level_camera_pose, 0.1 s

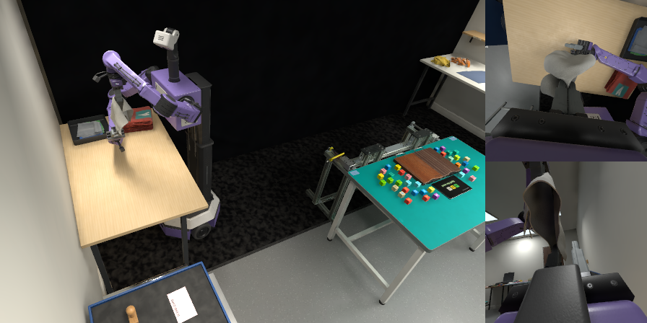R -609 1093 1455, 32 -71 -63, -90 -1 -44, 24. L -566 894 1475, 0 100 0, -45 0 89, 6. Base. Camera 2219, 5 65 76, 100 -8 0
R348773614532429437410499456024 L358723619500600500455500589006 B500500500

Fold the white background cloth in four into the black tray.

R348773614532429437410499456000 L358723619500600500455500589000
